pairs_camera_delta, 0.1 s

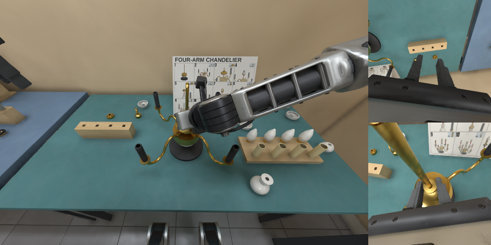R 10 -15 432, -25 0 97, 94 -25 25, 27. L -353 -90 255, -9 54 84, -94 -33 11, 30. Base. Head 0 46. Camera 474, 0 -70 -72

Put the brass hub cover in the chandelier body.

R: position x=+0 y=+7 z=+7 rotation rx=+0.0 ry=+0.1 rz=+0.0 grip=+18 | L: position x=+0 y=+0 z=+0 | base forward=+0 left=+0 turn_left=+0.0 | head pan=+0.1 tilt=-0.2
